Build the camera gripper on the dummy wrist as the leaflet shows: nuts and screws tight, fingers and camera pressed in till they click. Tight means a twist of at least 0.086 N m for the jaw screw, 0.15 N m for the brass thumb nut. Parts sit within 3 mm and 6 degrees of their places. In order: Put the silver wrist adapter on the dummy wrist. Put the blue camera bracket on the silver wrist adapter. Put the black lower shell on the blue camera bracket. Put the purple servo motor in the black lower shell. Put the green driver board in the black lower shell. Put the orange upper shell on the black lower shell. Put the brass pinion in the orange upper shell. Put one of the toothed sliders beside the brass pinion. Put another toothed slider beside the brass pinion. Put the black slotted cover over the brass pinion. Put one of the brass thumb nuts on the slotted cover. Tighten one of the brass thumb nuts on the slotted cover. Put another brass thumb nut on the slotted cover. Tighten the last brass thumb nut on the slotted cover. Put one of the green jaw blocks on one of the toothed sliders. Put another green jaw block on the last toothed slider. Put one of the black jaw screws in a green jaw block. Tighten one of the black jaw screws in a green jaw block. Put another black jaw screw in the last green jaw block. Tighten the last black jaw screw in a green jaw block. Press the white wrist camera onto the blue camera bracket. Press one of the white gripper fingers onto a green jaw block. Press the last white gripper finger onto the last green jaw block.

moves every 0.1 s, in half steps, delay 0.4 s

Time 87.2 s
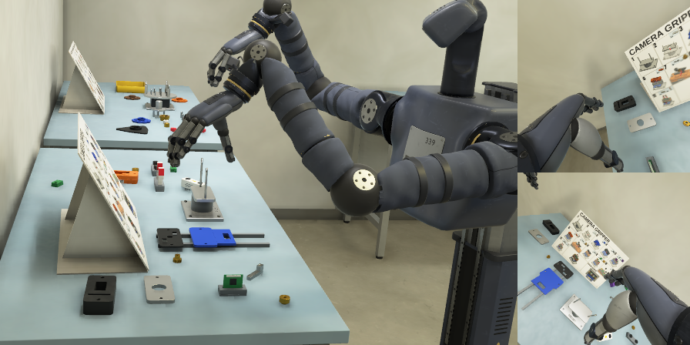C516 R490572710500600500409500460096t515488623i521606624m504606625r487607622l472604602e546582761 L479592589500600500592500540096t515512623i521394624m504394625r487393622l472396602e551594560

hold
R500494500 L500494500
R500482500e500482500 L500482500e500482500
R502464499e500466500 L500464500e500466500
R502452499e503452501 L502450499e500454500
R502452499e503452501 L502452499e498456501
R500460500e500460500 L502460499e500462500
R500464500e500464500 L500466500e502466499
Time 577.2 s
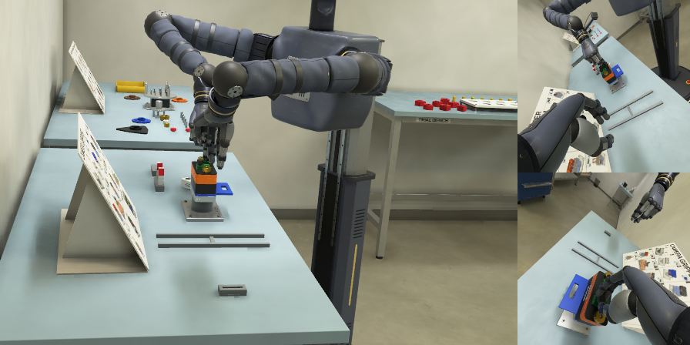C516 R474624726501600500504500400006t510538623i524558625m507561625r490541557l478541552e426549811 L485604635500600500530500405026t514474624i524433625m506433625r490460566l478461560e557553646

Rt513521491i497488495m499495498r500502499
Ri497485494m500501500
hold
Rt506512496i498491497m500501500r500499500
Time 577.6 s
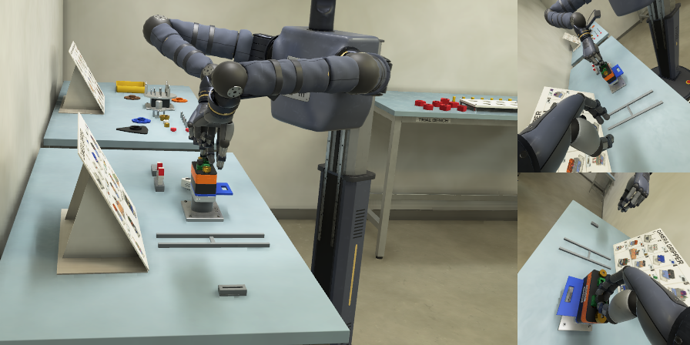C516 R473624725501600500487500401006t512537623i525560626m506556623r490542556l478542551e425552809 L485604635500600500530500405026t514474624i524433625m506433625r490460566l478461560e557553646

Rt500501500i499499500m500499500
Rt500498500i499501500m499500500
Rt500497500i499503500m500502500
Rt501497500i500504500m500504500
R501500502t501494500i500505500m501507501r500499502l500499501
Rt501494501i500502500m501507502r500497503l501497503
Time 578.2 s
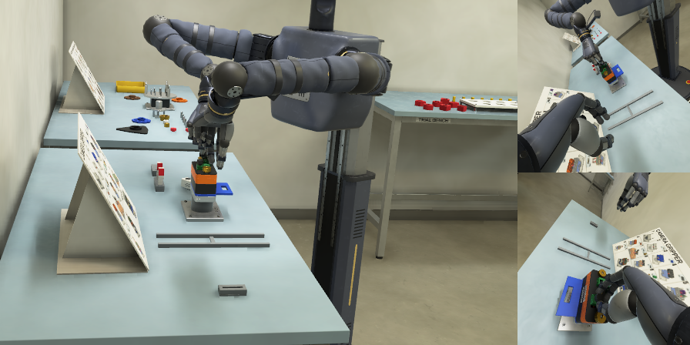C516 R473624725501600500487500401005t513538623i525562626m506554622r490542556l478542551e425552809 L485604635500600500530500405026t514474624i524433625m506433625r490460566l478461560e557553646

Ri499500499m500506502r500499506l501498505
Rt501498501i499498500m500504502r500499504
Rt501499500m500503501r500500503l500500503
Ri500499500r500500502l500501503
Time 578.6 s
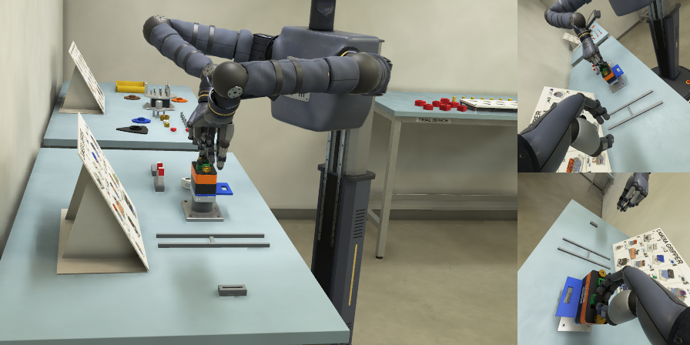C516 R473624725500600500487500401014t513533624i525566626m506558623r490542556l478541551e425552808 L485605635500600500530500405026t514474624i524433625m506433625r490460566l478461560e557553646

Rr500500502l500500503
Rr500500502l500500502
Rr500500502l500500502
Rr500500502
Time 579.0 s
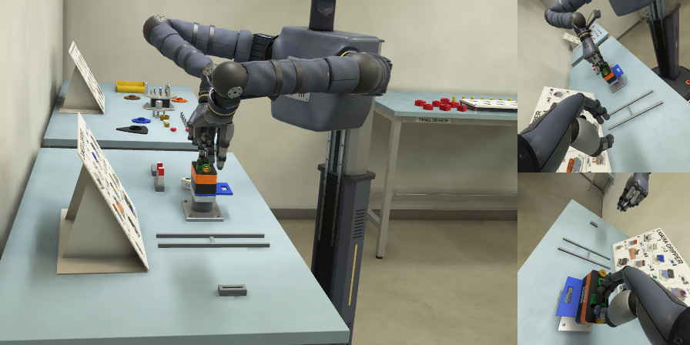C516 R473624725500600500487500401021t514529625i524566626m506564625r490540562l479539556e425552808 L485605635500600500530500405026t514474624i524433625m506433625r490460566l478461560e557553646

R501498497500498500500r500500502
R502498495500494500500
R504494494500484500500
R503492497500468500500e504474509
R500490500500452500500e506462515
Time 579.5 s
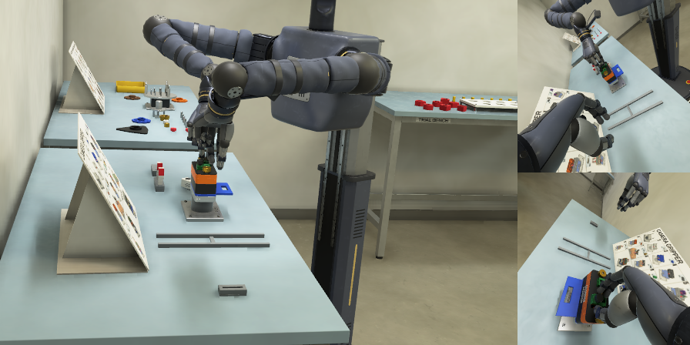C516 R473624725500600500487500401022t515529624i524565625m506565625r490540565l478540559e425552808 L485605635500600500530500405026t514474624i524433625m506433625r490460566l478461560e557553646

R499490503500442500500e509456511
R498492501500440500500
R499496498500444500500
R499498498500448500500
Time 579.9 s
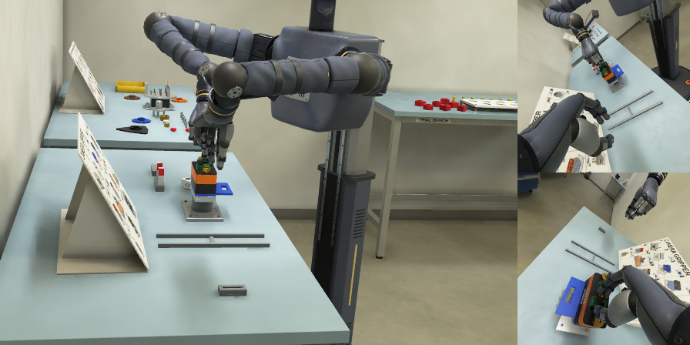C516 R474623724500600500504500400022t515529624i524565625m506565625r490540566l478540559e426549809 L485605635500600500530500405026t514474624i524433625m506433625r490460566l478461560e557553646

R500500500500448500500
R500500500499442498500
R499502503499432498500
R499502503500424500500
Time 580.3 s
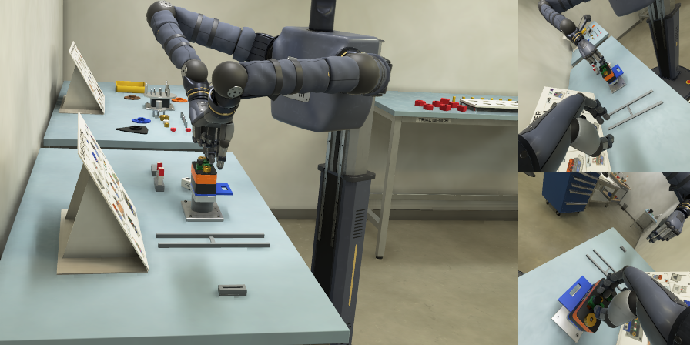C516 R474622724499600501545501410022t515529624i524565625m506565625r490540566l478540559e427541809 L485604635500600500530500405026t514474624i524433625m506433625r490460566l478461560e557553646

R502502499500420500500e500542454
R501504497500424500500
R501508497500438500500
R500512500500456500500
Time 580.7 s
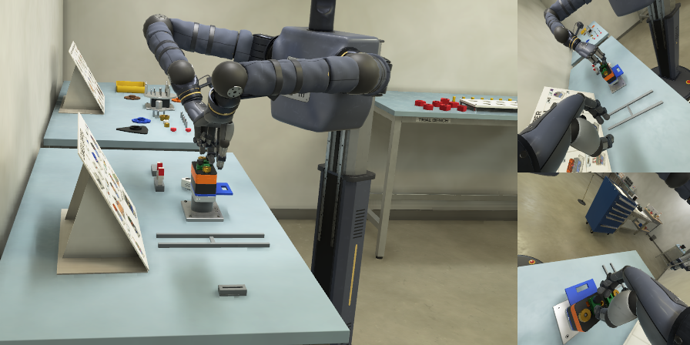C516 R473622724500600500579500439022t515529624i524565625m506565625r490540566l478540559e425551808 L485604635500600500530500405026t514474624i524433625m506433625r490460566l478461560e557553646

R501510502500472500500
R500506500500484500500
hold
hold
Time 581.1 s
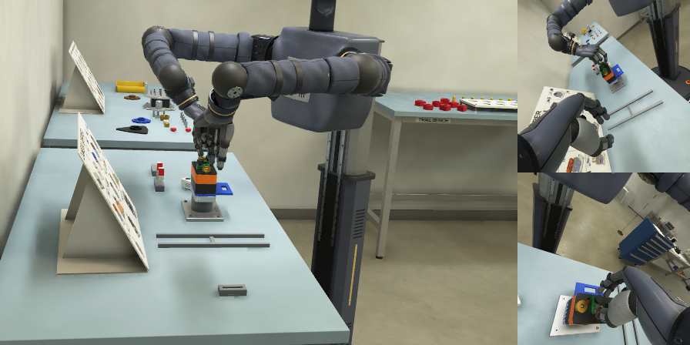C516 R474623724500600500599500485022t515529624i524565625m506565625r490540566l478540559e426559799 L485605635500600500530500405026t514474624i524433625m506433625r490460566l478461560e557553646

hold
Rt500505500i500495500m500495500
hold
Ri500495500m500495500
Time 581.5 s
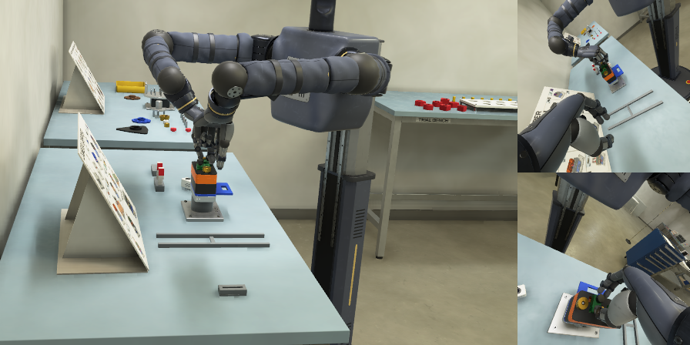C516 R473624724500600500600500495022t515529624i524565625m506565625r490540566l478540559e427562795 L485605635500600500530500405026t514474624i524433625m506433625r490460566l478461560e557553646

Rt500504500i500495500m500495500
Rt500504500i499500500m500495500
R498500501500506500500t500499500m500495500
R499500503500524500500t501508497i499495498m500497498r500500499e495488524
R499502503500546500500t502514495i499490497m500495496r500500497l501500497
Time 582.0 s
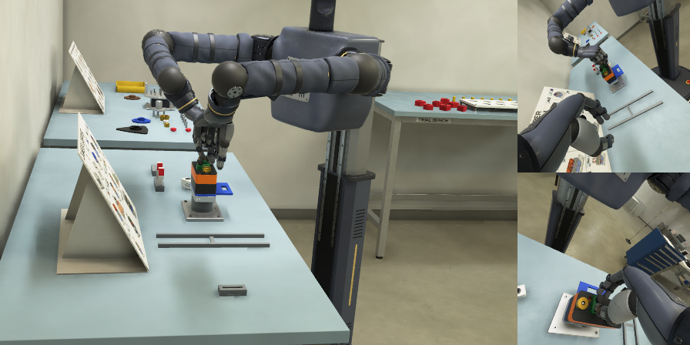C516 R473624724500600500600500495013t515533624i524561626m506561625r490540566l478540559e427561795 L485605635500600500530500405026t514474624i524433625m506433625r490460566l478461560e557553646

R499500503501572502500t502517494i499489497m499494496
R500500504500590500500t502515495r500500497e494456563
R500500504498588501500t503516494i497489496m500494497r500500497l501500498
R499500503498578501500t506517494i497489496m500492497l500500498
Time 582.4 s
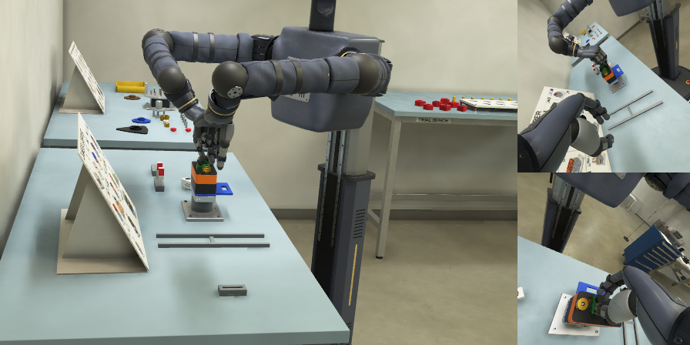C516 R474624724500600500599500487011t515533624i523561626m506558626r490540566l478540559e427561797 L485605635500600500530500405026t514474624i524433625m506433625r490460566l478461560e557553646

R500498500498568501500t509519493i497488496m500491496r500500497l500500498
R500498500500558500500t510515495i497490496m499492497r500500497l500500498e511446500
R501498502500554500500t510513496i497491497m500493497l500501498e504478505
R499500503500554500500t512515495i497491496m500492496r500501498l500501498
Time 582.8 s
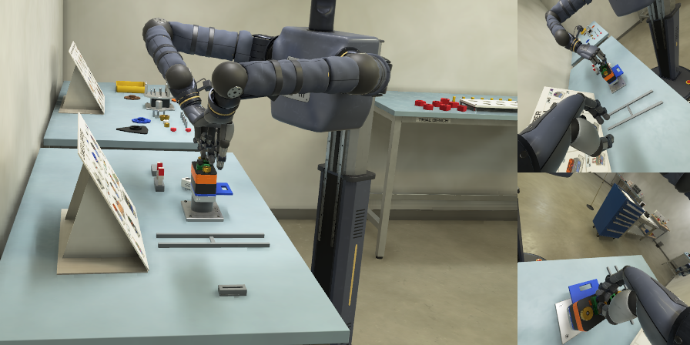C516 R473624725500600501576501435006t510537623i525559625m506558624r490540562l479540556e425552808 L485605635500600500530500405026t514474624i524433625m506433625r490460566l478461560e557553646

R499500503500556500500t511513496m500497499l500501498
R498500501500556500500i497488495m500501500r499501498l500501498
R500498500498550501500t510512496i497486495m500499500r499501499
R503498501498542501500t510514495i497485495m500497499
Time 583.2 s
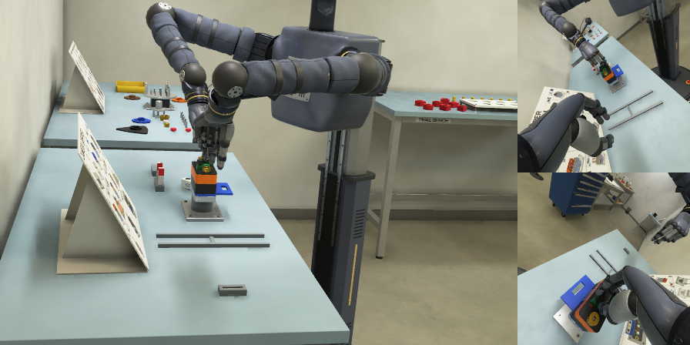C516 R474624725500600501540501409004t510538623i524559626m506555624r491540559l479540554e427543809 L485605635500600500530500405026t514474624i524433625m506433625r490460566l478461560e557553646

R504500500500530500500t510515494m500496498r500502499
R506500499500520500500t505518493i498487496m500496498
hold
hold
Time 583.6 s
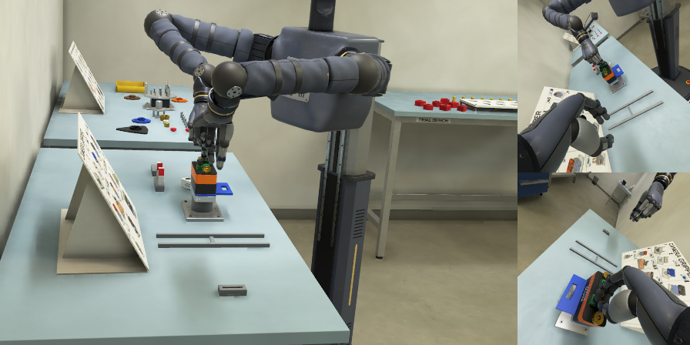C516 R473624725500600500503500400002t512539623i524560625m506553623r490541557l478541551e426549810 L485605635500600500530500405026t514474624i524433625m506433625r490460566l478461560e557553646

R507500501502500499500
Rt506518493i497487495m499495498
Rm499496498
Rt505511496i497492497m499500500r500499502l500499501
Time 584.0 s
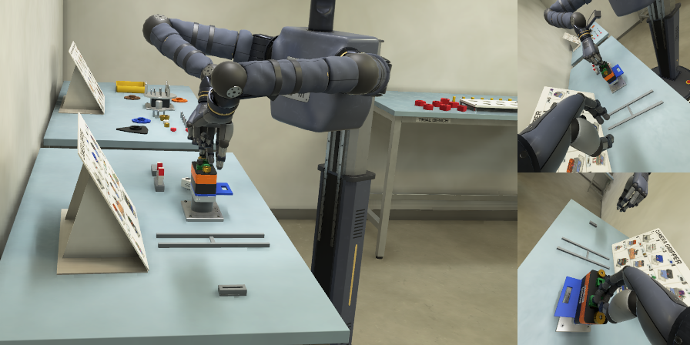C516 R473624725499600499486499401000t511540622i525558626m506551622r490543556l478542551e426551808 L485605635500600500530500405026t514474624i524433625m506433625r490460566l478461560e557553646

Rt505497500i498501499m500508502r500499503l500499503
Rt504488502i499507500m501514503r500498508l501498507
Rt505487502i500508500r500499505
R504500500t506487502
Ri500503500r500500502l500500502
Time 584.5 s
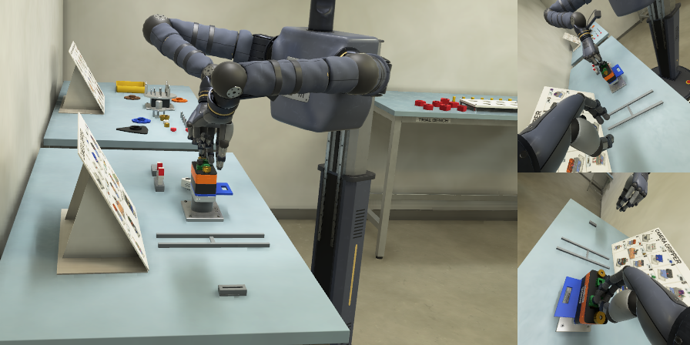C516 R473624725499600500486499401000t511541622i524558626m505552622r490542557l478541552e426551808 L485605635500600500530500405026t514474624i524433625m506433625r490460566l478461560e557553646

Rt500499500r500500502l500500502
Rt499502500i500499500r500500502
Rr500500502
hold
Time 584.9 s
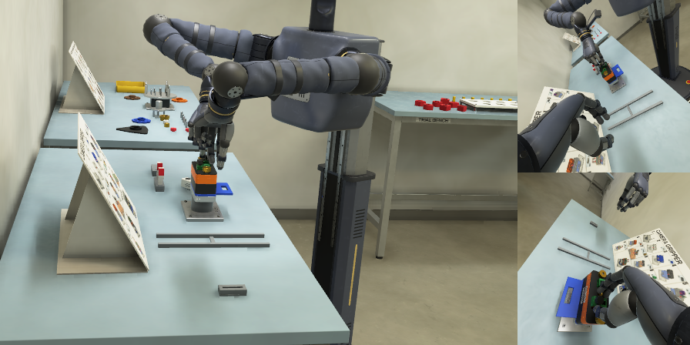C516 R474624725500600500486500401023t516527624i524566626m506565625r490541563l479539558e426551807 L485605635500600500530500405026t514474624i524433625m506433625r490460566l478461560e557553646

hold
R503498501500496500500
R503498501500488500500
R503494501500474500500
R501490502502458499500e503468518
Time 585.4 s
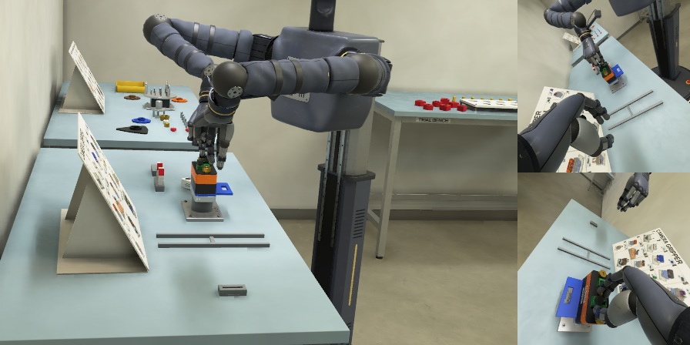C516 R474624725500600500486500401022t515528624i524565626m506565625r490541566l479539560e426551807 L485605635500600500530500405026t514474624i524433625m506433625r490460566l478461560e557553646

R501490502502446499500e506454515
R500492500499440498500e511452504
R499494498499442498500e508464499
R497498499498446501500
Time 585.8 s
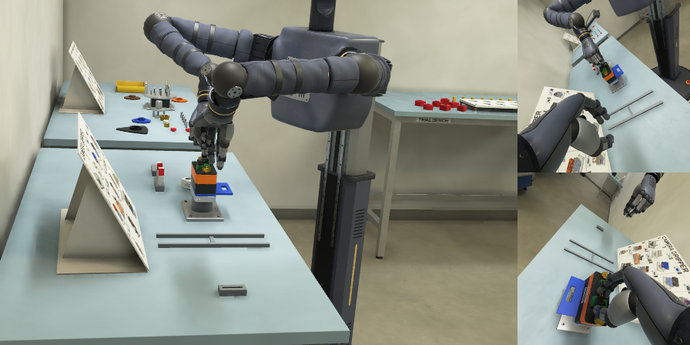C516 R474623725500600500500500400022t515528624i524565626m507565625r490541566l479539560e426550809 L485605635500600500530500405026t514474624i524433625m506433625r490460566l478461560e557553646

R498500501498448501500
R500500500500446500500
R500500500500436500500
R500500500499426498500
